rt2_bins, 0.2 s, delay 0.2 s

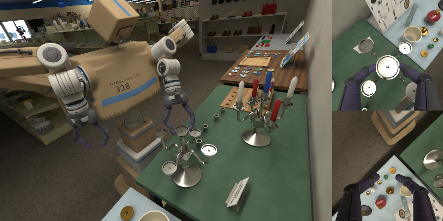R 288 -326 261, 0 0 -100, 62 78 1, 36, tips 0 -27 146, 0 26 146. L 484 -76 253, 41 -28 -87, -58 -82 -1, 47, tips 0 32 146, 0 -31 146. Base. Camera 803 -426 637, -63 57 -53, 72 69 -12

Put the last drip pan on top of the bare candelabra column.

0 128 128 128 128 128 128 182 128 128 128 128 128 128 128 128 127 128 128 128 190 128 128 128 128 128 128 128 128 128
